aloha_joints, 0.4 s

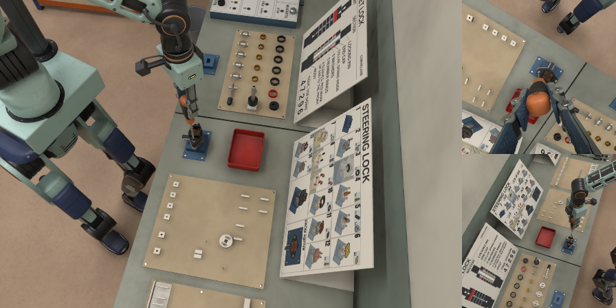R joints 18 18 50 116 -17 53 -24, 397 173 1044, 0 0 -100, -91 42 0, 31. Torso joints 398. Base. Camera 762 -244 1768, -24 42 -87, 87 50 0
[0.308, 0.313, 0.865, 2.033, -0.302, 0.923, -0.414, 0.22, 0.398, 0.000, 0.000, 0.000]

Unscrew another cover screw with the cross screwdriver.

[0.479, 0.400, 1.093, 2.039, -0.437, 0.956, -1.213, 0.16, 0.398, 0.000, 0.000, 0.000]
